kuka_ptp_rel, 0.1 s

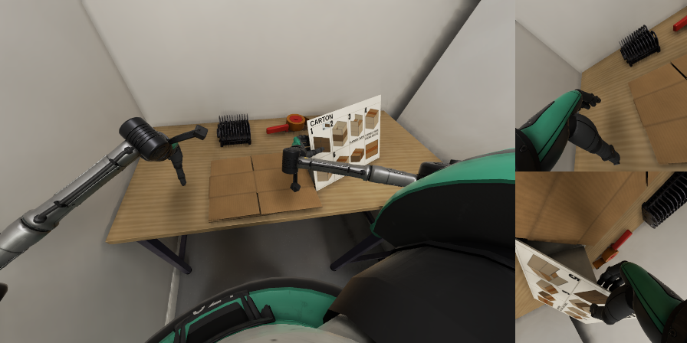R joints 31 57 -58 104 -10 -88 -7, 465 -443 968, 5 -99 -12, 86 10 -50, 38, tips 15 20 124, 21 73 125, 4 73 126, -12 74 122, -28 77 109. L joints 55 29 -63 105 28 -87 61, 507 46 1019, 0 0 -100, -100 0 0, 96, tips 15 12 123, 21 -106 124, 4 -106 125, -13 -107 122, -28 -104 102. Torso joints 371. Base. Camera 82 -30 1426, 60 -26 -76, -39 -92 1

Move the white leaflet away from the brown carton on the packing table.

R: GRIP(29.2)
R: SET_index({index_x 0.0, index_y 1.2, index_z 0.0})
